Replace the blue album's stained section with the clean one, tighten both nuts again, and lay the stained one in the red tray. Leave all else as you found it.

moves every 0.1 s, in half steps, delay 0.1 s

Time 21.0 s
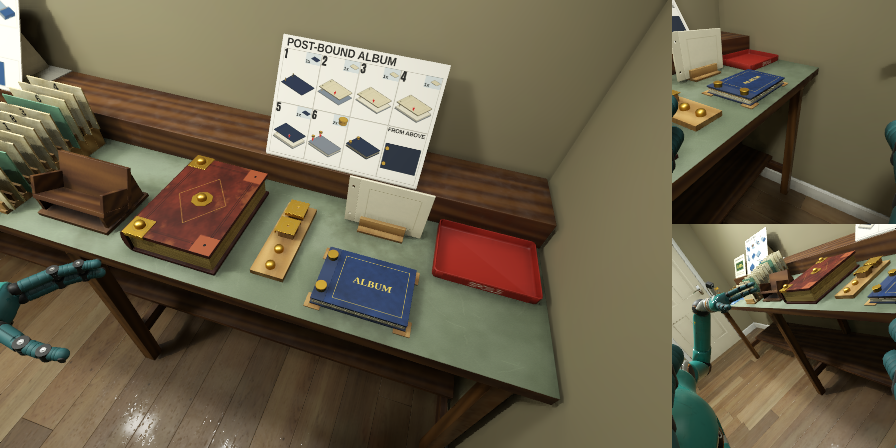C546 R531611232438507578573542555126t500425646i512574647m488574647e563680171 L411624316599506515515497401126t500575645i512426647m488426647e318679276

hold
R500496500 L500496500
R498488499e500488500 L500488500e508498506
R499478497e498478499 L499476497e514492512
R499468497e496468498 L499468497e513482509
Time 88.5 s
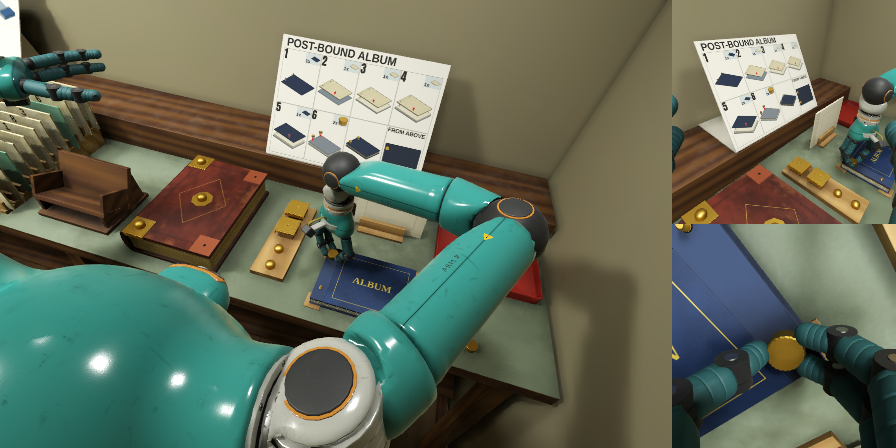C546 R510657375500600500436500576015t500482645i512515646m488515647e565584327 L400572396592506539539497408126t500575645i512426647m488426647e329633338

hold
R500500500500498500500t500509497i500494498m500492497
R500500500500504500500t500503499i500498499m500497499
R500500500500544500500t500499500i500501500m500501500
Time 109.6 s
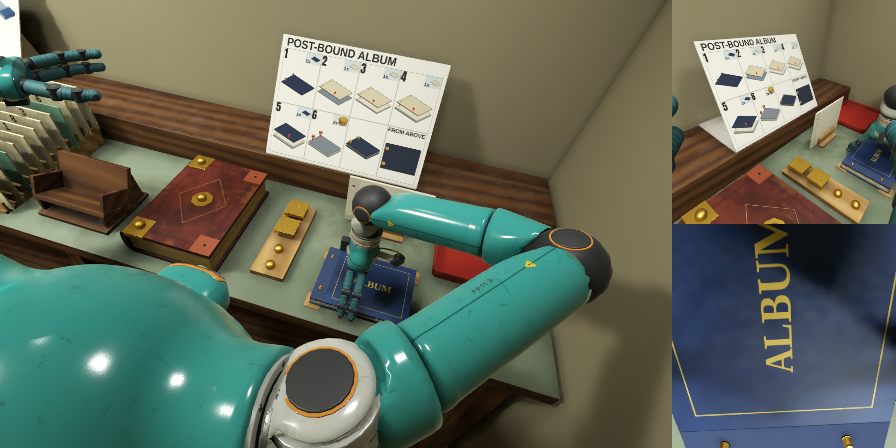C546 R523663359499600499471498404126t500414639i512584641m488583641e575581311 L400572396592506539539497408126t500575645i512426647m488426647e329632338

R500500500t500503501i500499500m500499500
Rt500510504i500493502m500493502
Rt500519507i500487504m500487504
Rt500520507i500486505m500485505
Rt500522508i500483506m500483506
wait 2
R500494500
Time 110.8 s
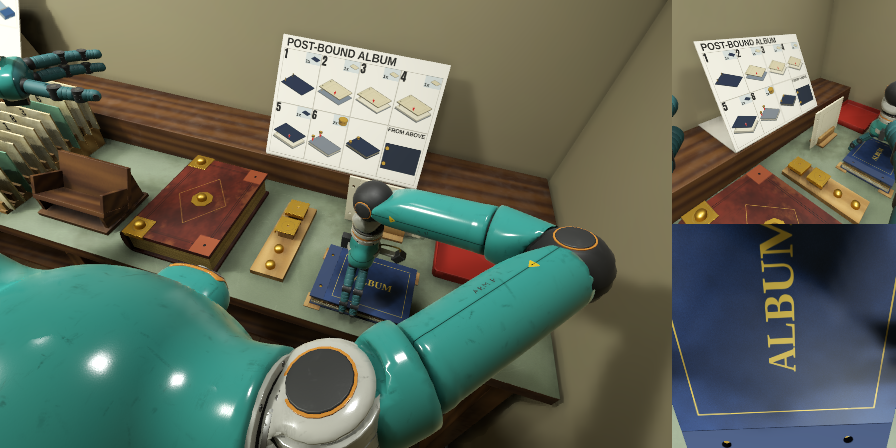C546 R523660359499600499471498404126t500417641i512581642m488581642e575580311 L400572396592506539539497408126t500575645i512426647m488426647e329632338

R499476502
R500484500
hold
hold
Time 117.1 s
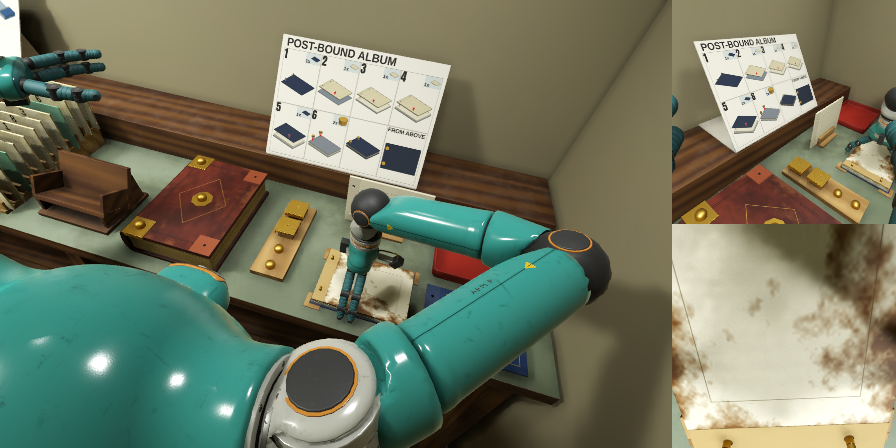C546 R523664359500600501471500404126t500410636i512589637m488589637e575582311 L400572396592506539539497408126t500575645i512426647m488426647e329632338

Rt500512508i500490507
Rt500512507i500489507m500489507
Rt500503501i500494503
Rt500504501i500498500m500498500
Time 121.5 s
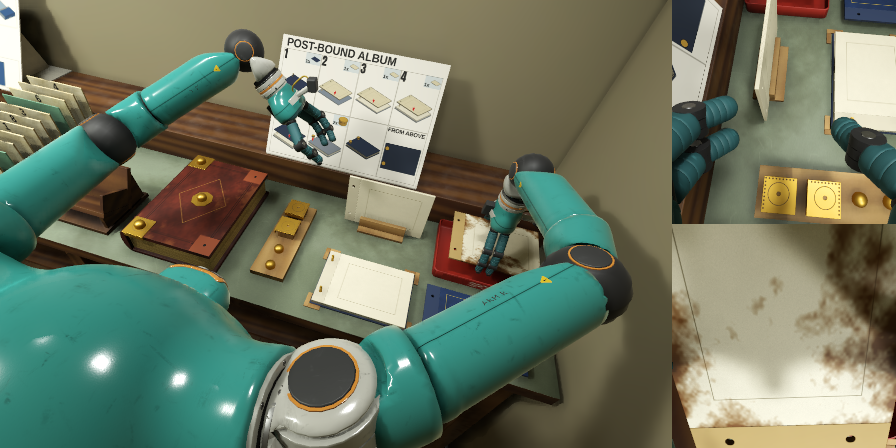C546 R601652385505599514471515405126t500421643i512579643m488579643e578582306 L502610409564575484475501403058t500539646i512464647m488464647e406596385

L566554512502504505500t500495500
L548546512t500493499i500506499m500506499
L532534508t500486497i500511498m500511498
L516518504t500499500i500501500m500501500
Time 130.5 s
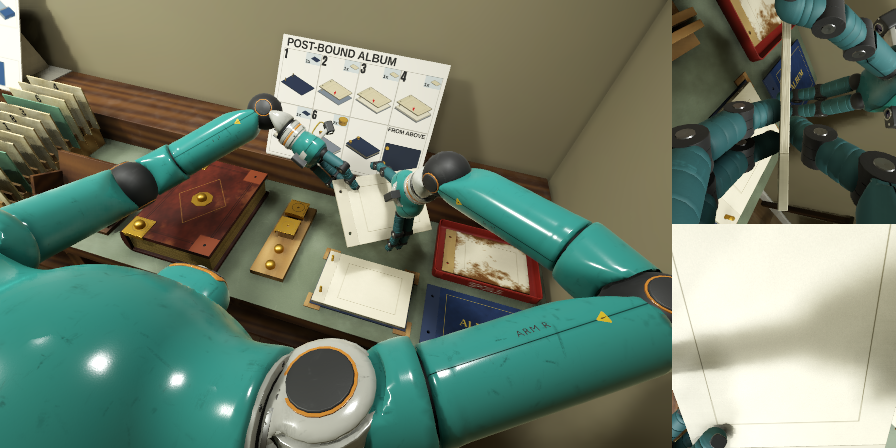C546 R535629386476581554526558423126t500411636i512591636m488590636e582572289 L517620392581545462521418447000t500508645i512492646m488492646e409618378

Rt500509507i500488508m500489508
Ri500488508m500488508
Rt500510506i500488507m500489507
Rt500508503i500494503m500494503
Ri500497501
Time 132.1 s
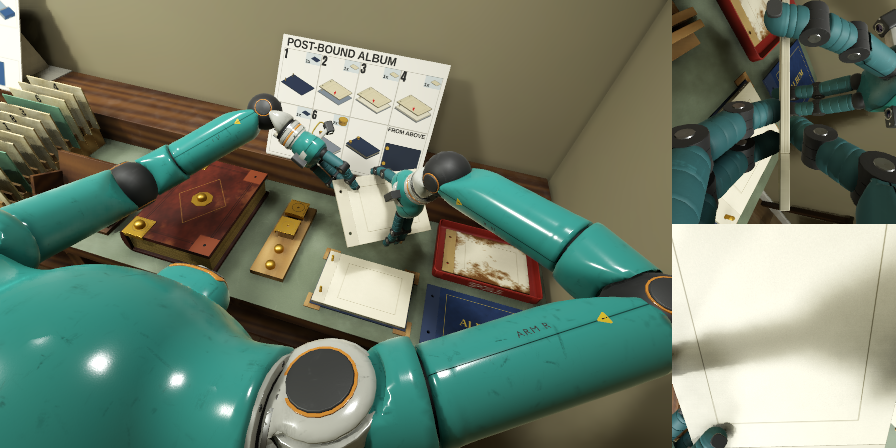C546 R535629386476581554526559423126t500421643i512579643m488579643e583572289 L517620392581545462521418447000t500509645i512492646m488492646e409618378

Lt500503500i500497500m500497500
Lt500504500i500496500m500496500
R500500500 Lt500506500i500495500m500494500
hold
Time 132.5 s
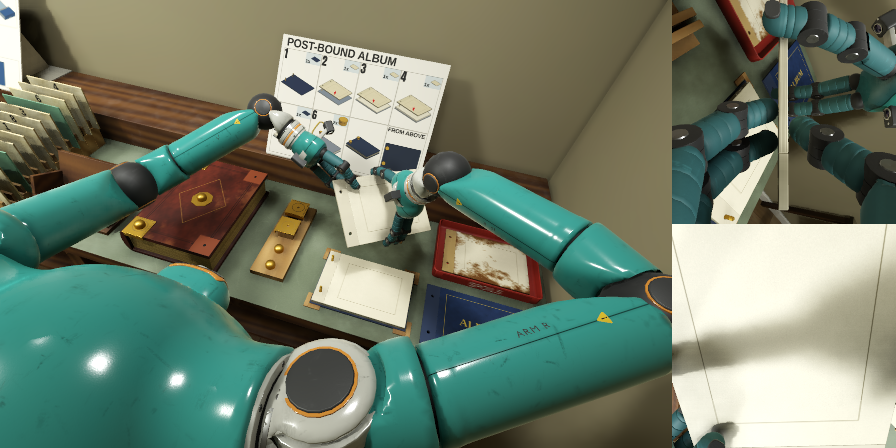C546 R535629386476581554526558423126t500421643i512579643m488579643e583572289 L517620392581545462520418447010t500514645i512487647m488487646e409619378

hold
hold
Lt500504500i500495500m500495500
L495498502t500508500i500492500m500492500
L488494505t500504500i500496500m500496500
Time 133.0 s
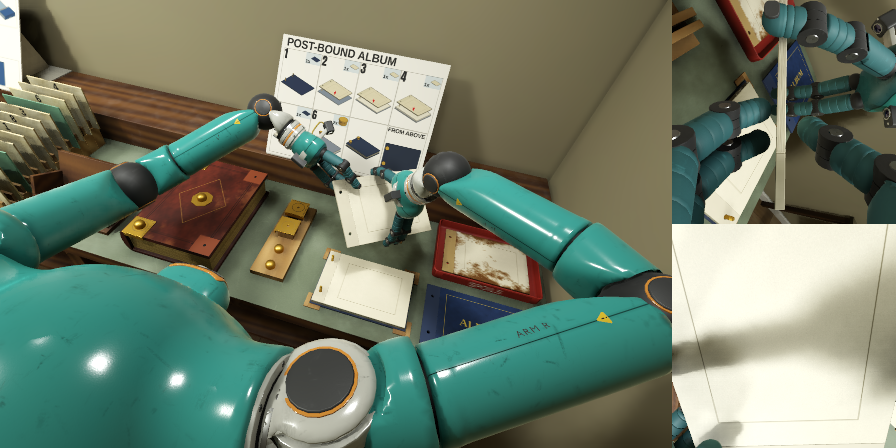C546 R535629386476581554526558423126t500421643i512579643m488579643e583572289 L517620392581545462520418447019t500518645i512483647m488483646e409619378

L475486514502498501500t500507500i500493500m500493500
L460478520i500496500m500496500
L440472529508494506500t500508500i500492500m500492500
R499500497498500499500 L427470536518488514500t500504500i500496500m500496500
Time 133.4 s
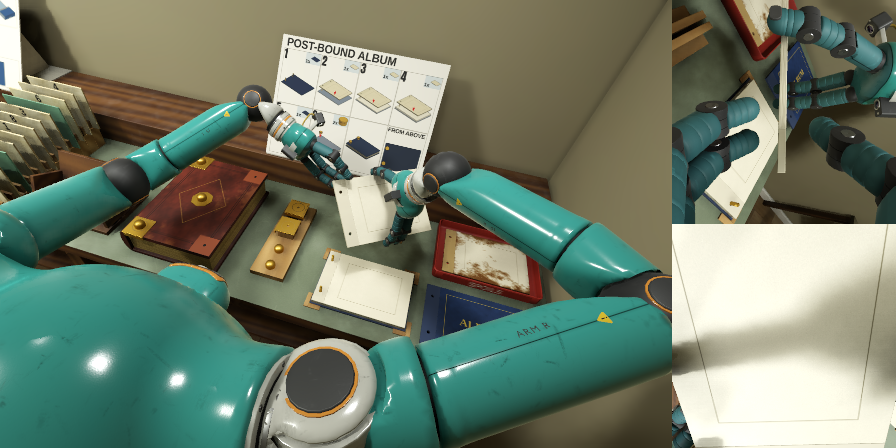C546 R535629386476581554526558423126t500421643i512579643m488579643e583572289 L510616395581546463522419446033t500526645i512476647m488476646e405617379

R501508489494506499500 L428474535526482520500t500506500i500494500m500494500
R502516479487512500500 L437484530530478525500i500496500e444462516
R505528464480520499500e496490503 L442488528534474527500t500505500i500494500m500494500
R505534455474526498500 L442488528535474527500m500496500
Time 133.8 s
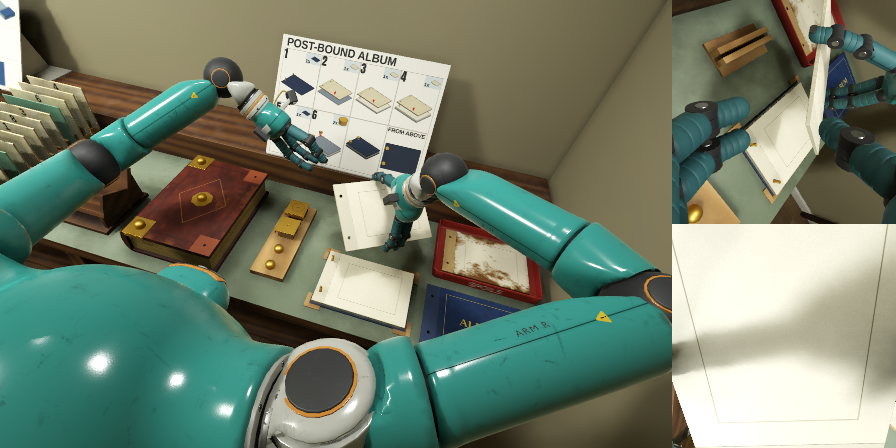C546 R535632383479585549521553418126t500421643i512579643m488579643e582572289 L495612403576564486542436436045t500532645i512470647m488470646e392610383

R505536451471528496500 L442484528535476527500t500505500i500495500m500495500
R503546447468530497500 L442492528533476528500i500496500m500496500
R506542449469530495500 L444488529535474527500t500505500i500495500m500495500
R506540449469530495500 L444488529535474527500
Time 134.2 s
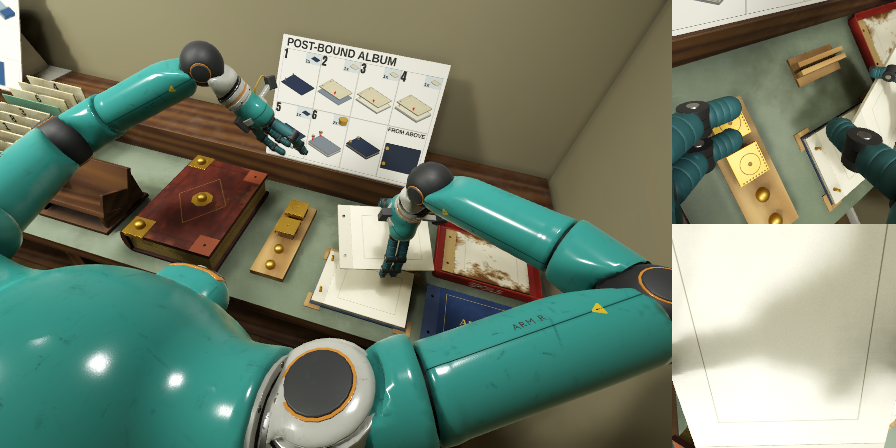C546 R537641372491594533503533406126t500421643i512579643m488579643e582571291 L482610410561578518566464433055t500536645i512465647m488465646e382600384

R506542449468530497500 L447490529532476526500t500504500i500496500m500496500
R506544449470530498500 L450492526530478525500t500504500i500496500m500496500
R502544454471528496500 L463494519523482521500
R494542459474524498500 L475496514515488515500
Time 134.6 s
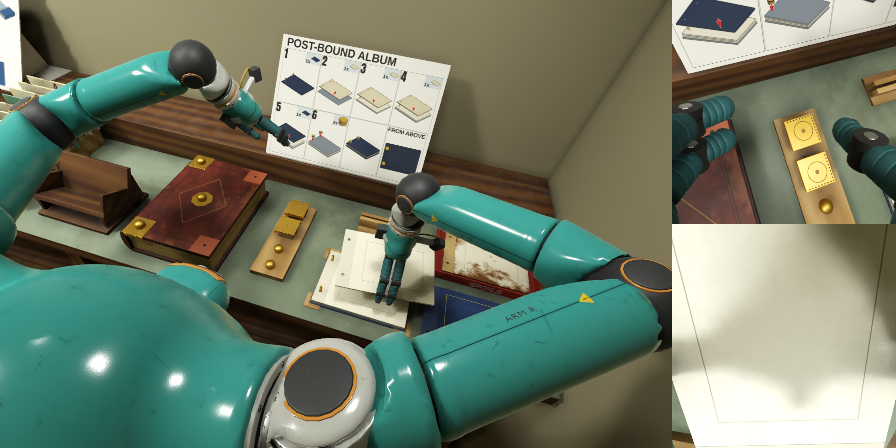C546 R538650360498599512482511402126t500421643i512579643m488579643e581573294 L470608416540580546581493441063t500541645i512460647m488460646e378591384

R483536477483516498500 L487498507508494506500
R475526496492508498500 L495498502504498502500
R481514501
R493504501 L500500500
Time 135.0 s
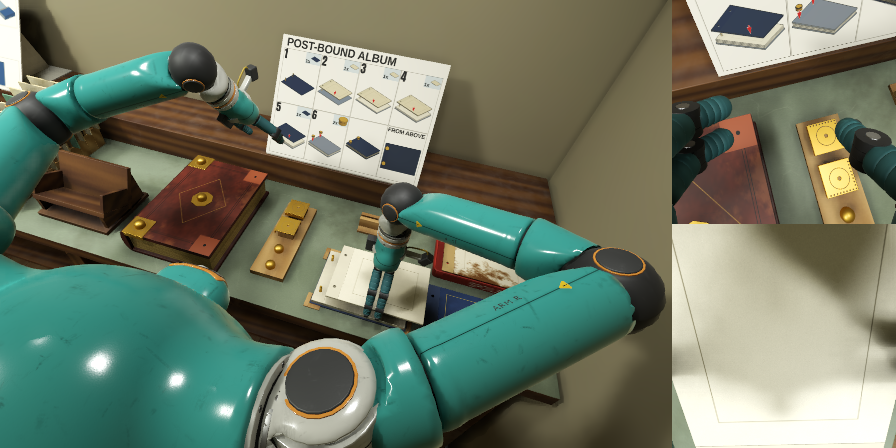C546 R535657356501600501472501404126t500421643i512579643m488579643e580576300 L467607418534579551583500445066t500542645i512459647m488459646e378589384

hold
hold
R480500508e492496520
R463504515
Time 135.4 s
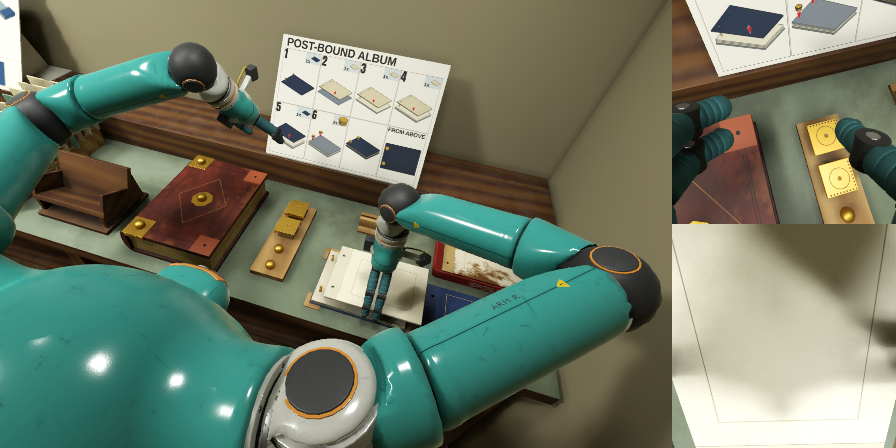C546 R534658356501600501472501404126t500421643i512579643m488579643e580577301 L468607418534579551583500445066t500542645i512459647m488459646e378589384

R467508512499500497500
R482508509
R492512503
R498514499
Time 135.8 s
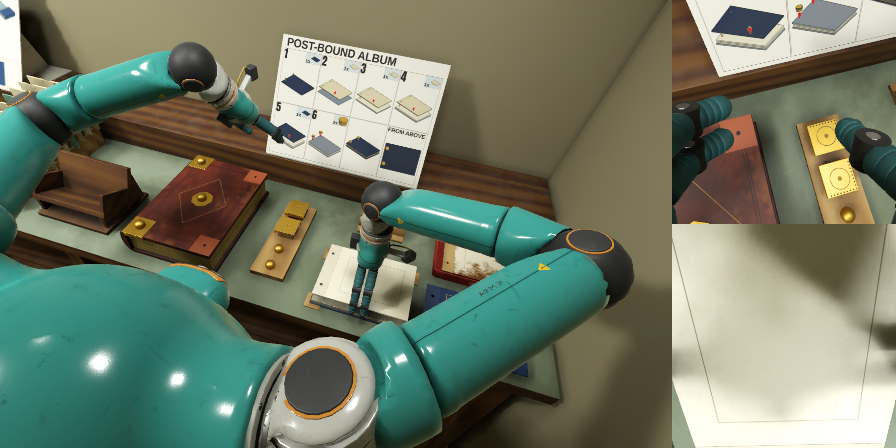C546 R528660359502600500472501404126t500421643i512579643m488579643e577578308 L467607418534579551583500445066t500542645i512459647m488459646e378589385

R500510500
R499504502
R497502501
R498502499
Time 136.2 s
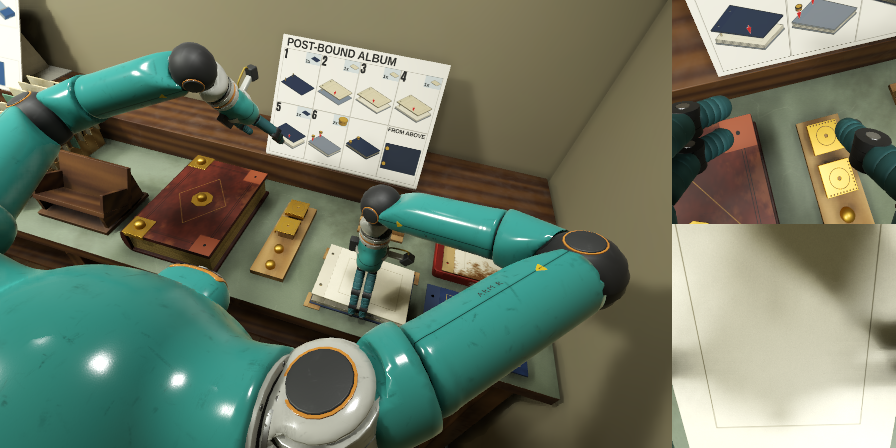C546 R528661359502600500472501404126t500421643i512579643m488579643e577579308 L468607418534579551583500445066t500542645i512459647m488459646e378589385

R499502497t500519506i500485505m500483506
R502502496
R503502499
hold
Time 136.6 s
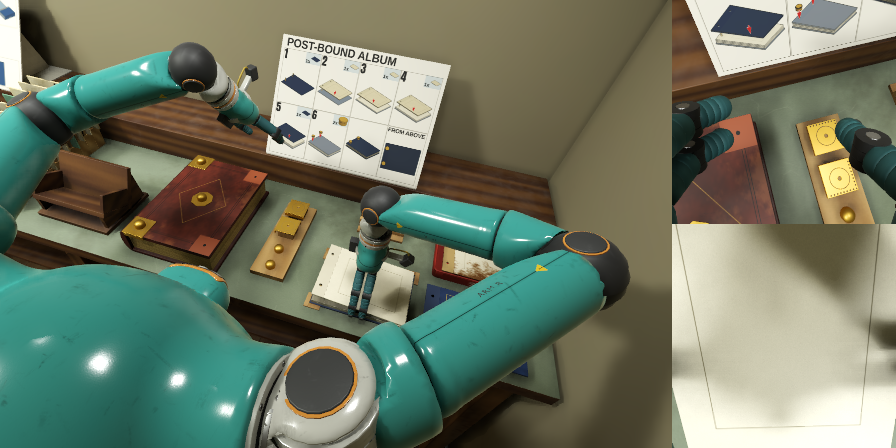C546 R528662358502600500472501404126t500421643i512579643m488579644e577579308 L467607418534579551583500445066t500542645i512459647m488459646e378589385

R501502503
hold
hold
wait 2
R498500499
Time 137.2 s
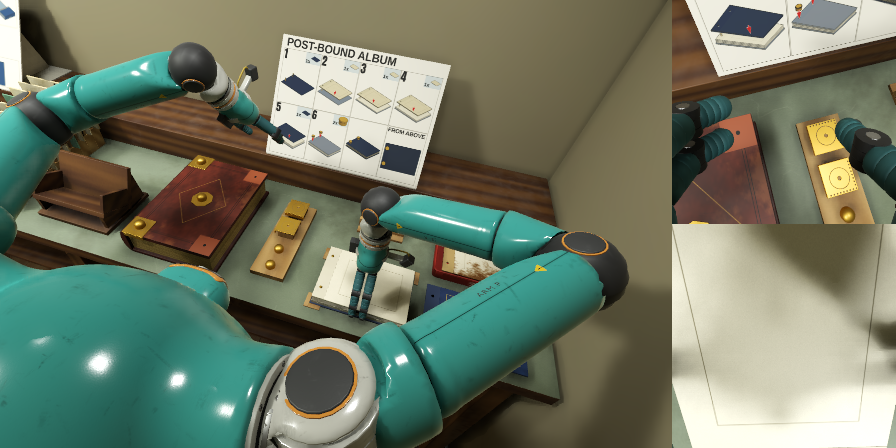C546 R528662358502600500472501404126t500421643i512579643m488579643e577579308 L468607418534579551583500445066t500542645i512459647m488459646e378589385

R499500497499500497500
R499500497
R498500499499500497500
R498502499499500497500
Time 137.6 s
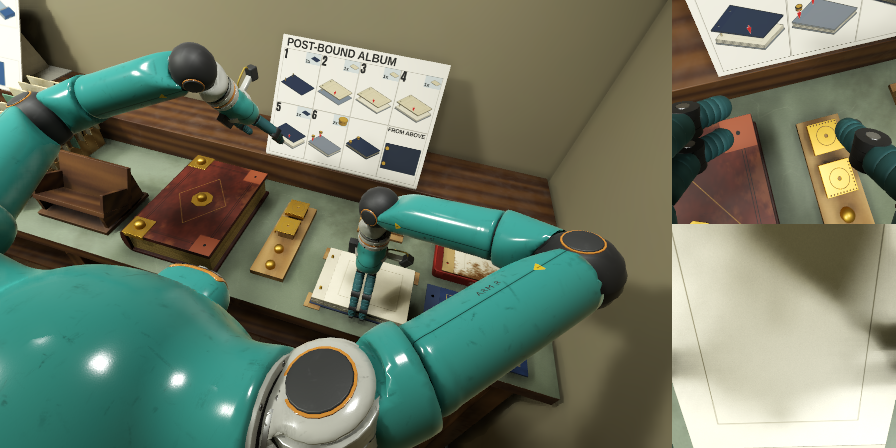C546 R528662358503600500472501404126t500421643i512578643m488579644e577579309 L468607418534579551583500445066t500542645i512459647m488459646e378589385

R500504500499500497500
R500502500499500497500
hold
hold
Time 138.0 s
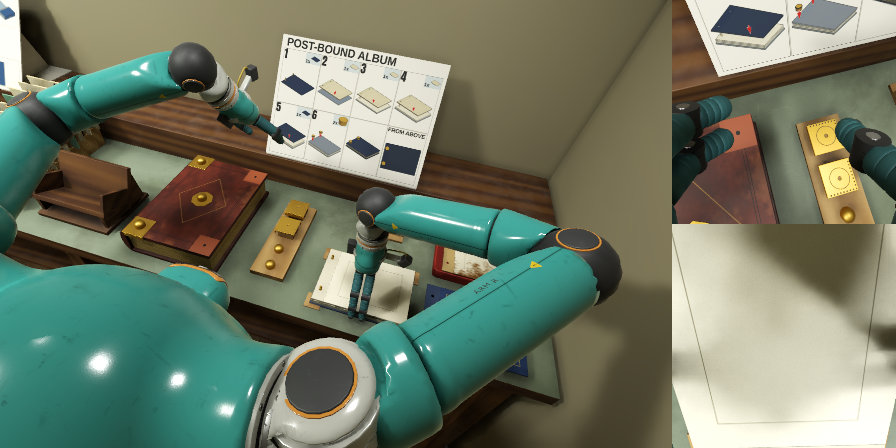C546 R528663358505600499472501404126t500421643i512578643m488579644e576579310 L467607418534579551583500445066t500542645i512459647m488459646e378589385

R500504500
R500508500t500515505i500489504m500488504
Rt500505502i500496502m500496502
Rt500499500i500501500m500501500
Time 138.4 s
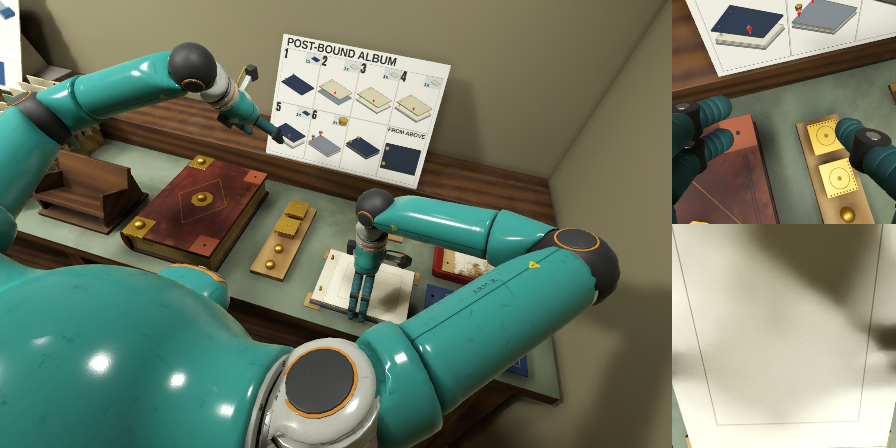C546 R528664358505600499472501404126t500421643i512578643m488579644e576580310 L468607418534579551583500445066t500542645i512459647m488459646e378589385

Rt500498499i500502499m500502499
Rt500497498i500503498m500503498
Rt500497497i500504497m500504497
Rt500490493i500510493m500509494
Rt500492494i500508495m500507495
Rt500494497i500505497
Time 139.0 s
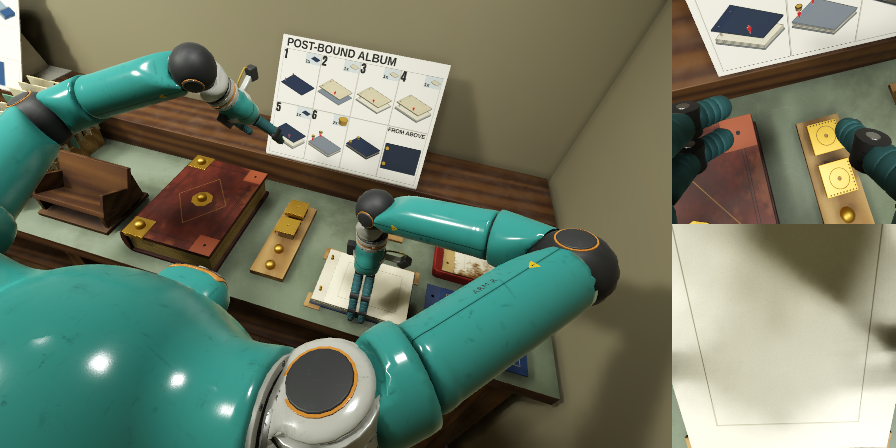C546 R528664358505600499472501404126t500415639i512584640m488584640e576580310 L467607418534579551583500445066t500542645i512459647m488459646e378589385

Rt500498499
hold
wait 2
R499480502
R502458501
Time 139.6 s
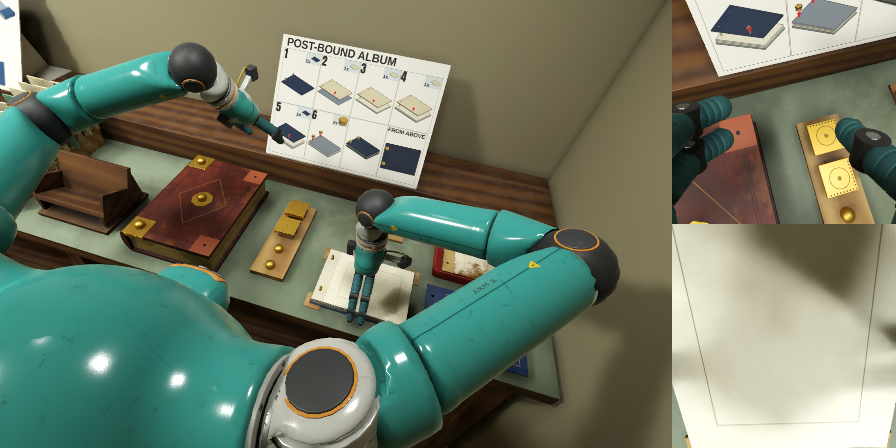C546 R528664358505600499472501404126t500409635i512589637m488589637e576580310 L467607418534579551583500445066t500542645i512459647m488459646e378589385

R504434500
R512424495499500502500
R542440484
R573468473499500502500e525476425
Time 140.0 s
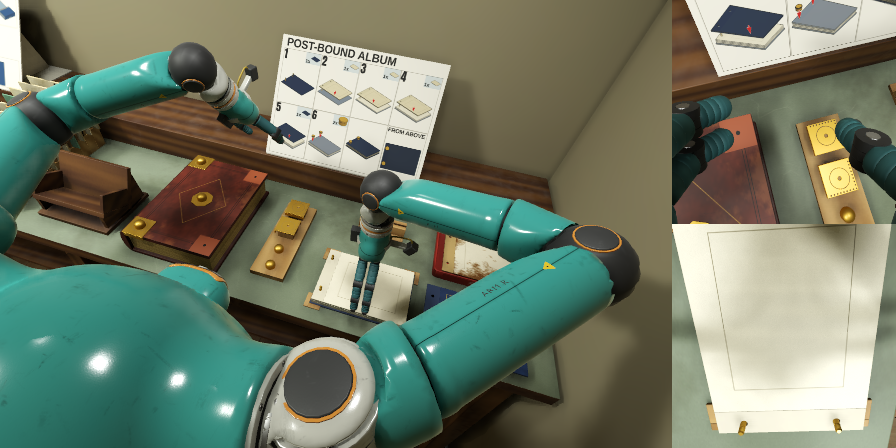C546 R529651358504600499472501404126t500409635i512589637m488589637e577574306 L467607418534579551583500445066t500542645i512459647m488459646e378589385

R590488466501500503500e524482415
R595496466
R595500464499500502500
R594502463
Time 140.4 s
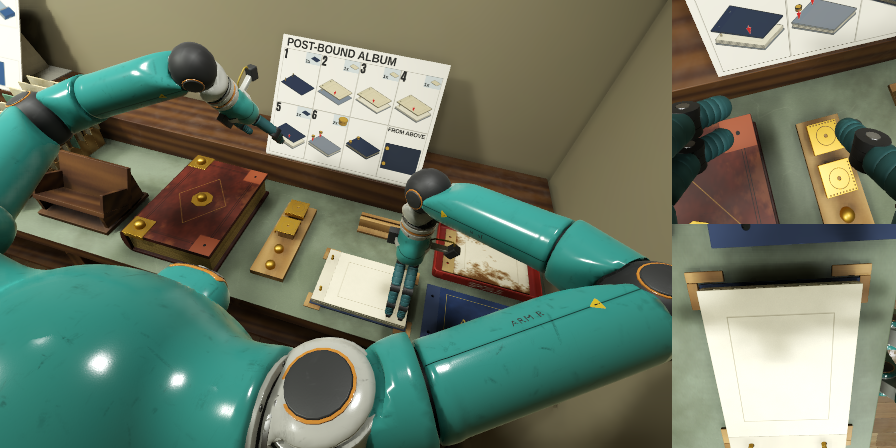C546 R547646351503600500472501404126t500409635i512589637m488589637e582570289 L468607418534579551583500445066t500542645i512459647m488459646e378589385

R595500464499500502500
R593500465
R587500467
R579500469500502500500
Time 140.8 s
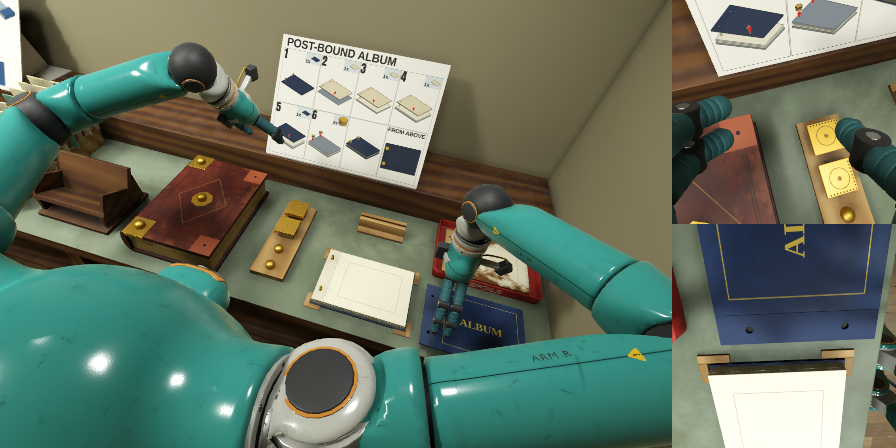C546 R567647344501600499472500404126t500409635i512589637m488589637e584569274 L468607418534579551583500445066t500542645i512459647m488459646e378589385

R562500476
R544500485500500500500
R522500493
hold
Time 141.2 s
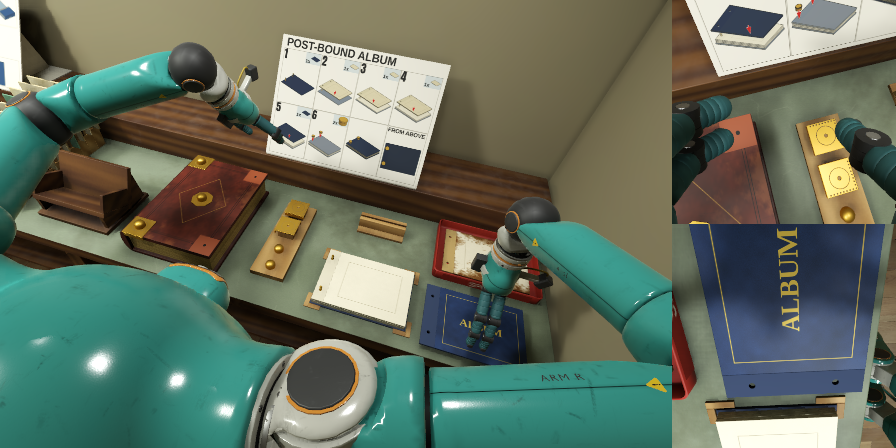C546 R582647338500600500471500404126t500409635i512589637m488589637e583569267 L468607418534579551583500445066t500542645i512459647m488459646e378589385

R500500500
hold
R500504500
R499522497499500502500
R499544493
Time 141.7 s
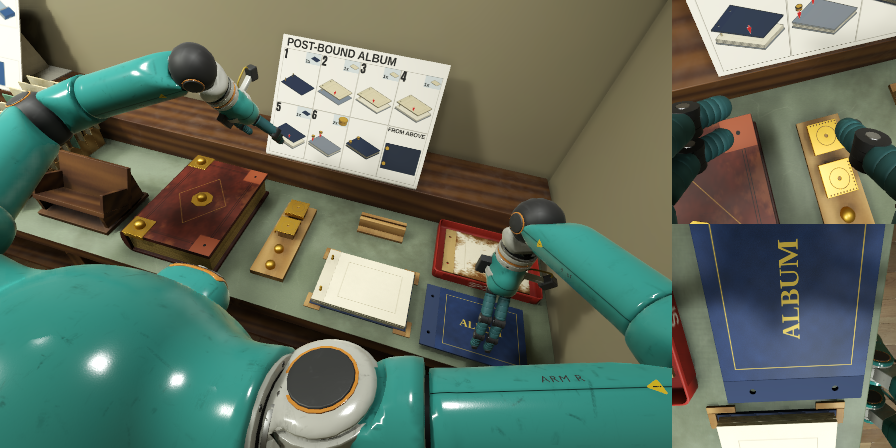C546 R582647338500600500471500404126t500409635i512589637m488589637e583569267 L467607418534579551583500445066t500542645i512459647m488459646e378589385

R500564491497500501500
R501570489
R507558490
R513540493
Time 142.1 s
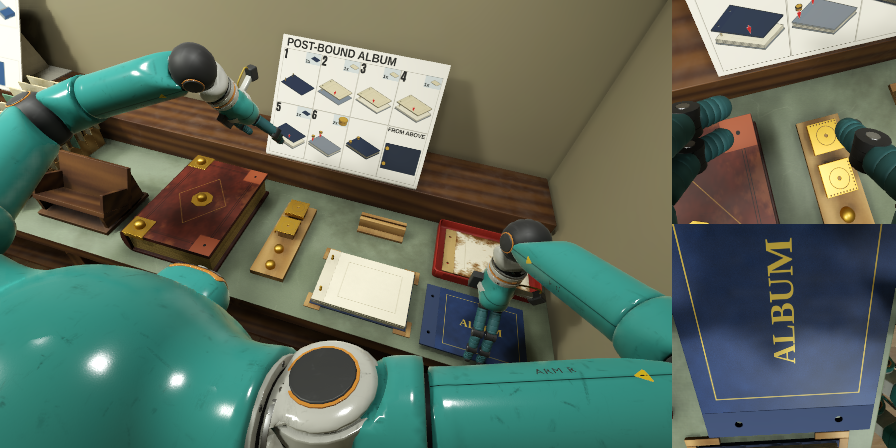C546 R582659337499600498471498404126t500409635i512589637m488589637e584572269 L468607418534579551583500445066t500542645i512459647m488459646e378589385

R508520497
hold
R500500500
Rt500504503i500496503m500497503
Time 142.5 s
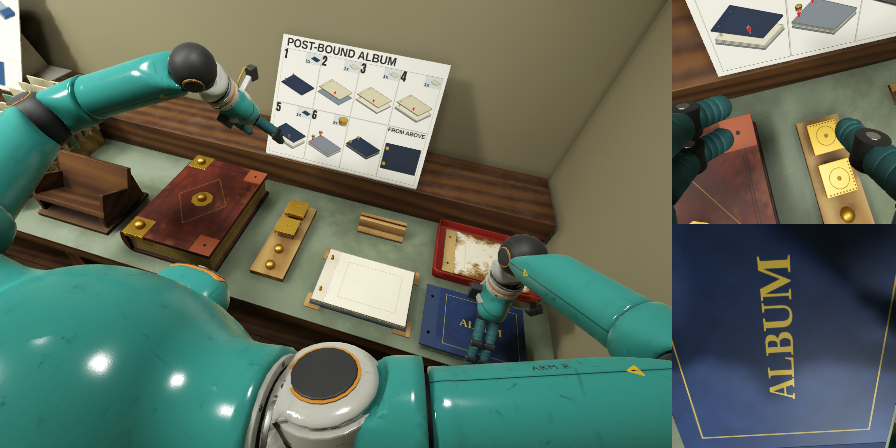C546 R584665336500600498471498404126t500409635i512589637m488589637e585573270 L468607418534579551583500445066t500542645i512459647m488459646e378589385

Rt500512508i500488508m500489508
Rt500512508i500488508m500489508
Ri500492505
Rt500503501i500498500m500498500
Rt500510504i500492502m500492502
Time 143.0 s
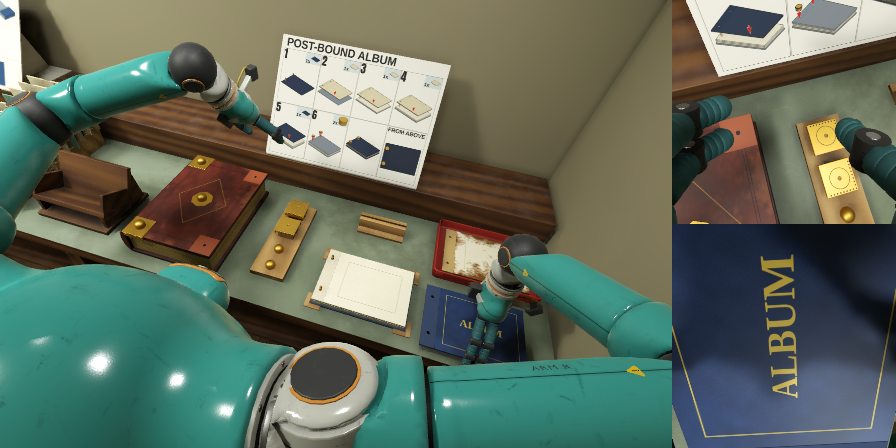C546 R584664336500600498471498404126t500416641i512583642m488583642e585573270 L467607418534579551583500445066t500542645i512459647m488459646e378589385

Rt500519507i500486505m500486505
Ri500486505m500486505
R500498500t500520507i500484506m500484506
R500490500
R500478500i500484506
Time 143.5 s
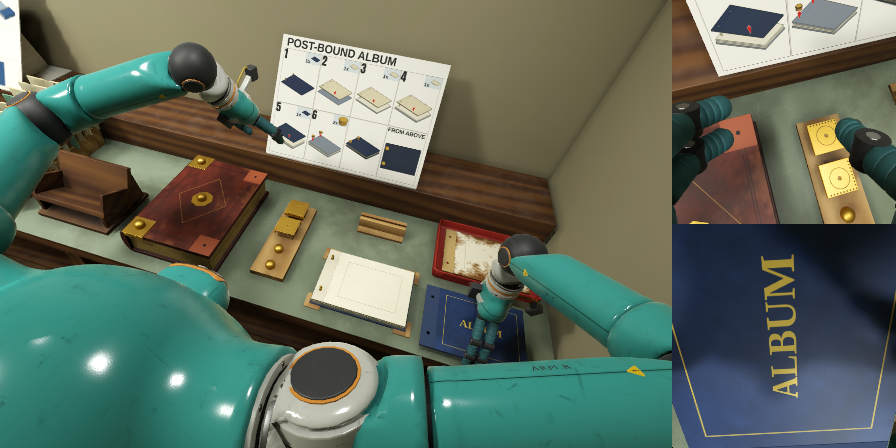C546 R584664336500600498471498404126t500418641i512581642m488582642e585573270 L467607418534579551583500445066t500542645i512459647m488459646e378589385

R500468500t500519507
R500466500
R500478500
hold
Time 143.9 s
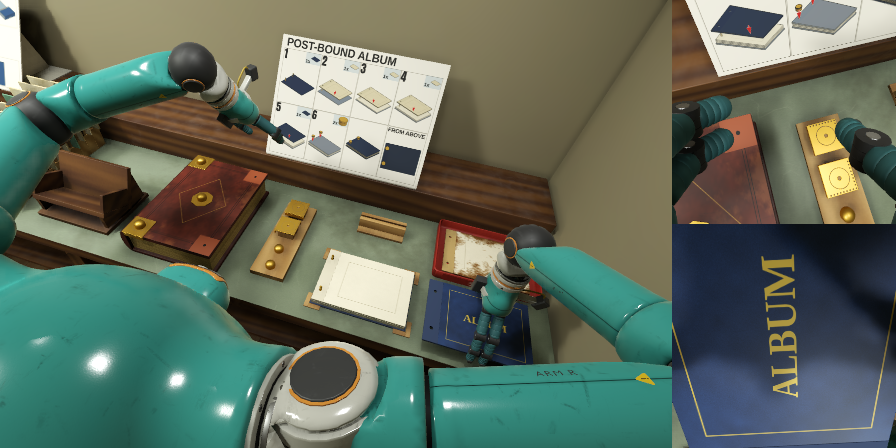C546 R584658336500600498471498404126t500418641i512581642m488581642e584571268 L467607418534579551583500445066t500542645i512459647m488459646e378589385

hold
hold
R479498509
R456496520i500483507e498498521
R434494531e499500533
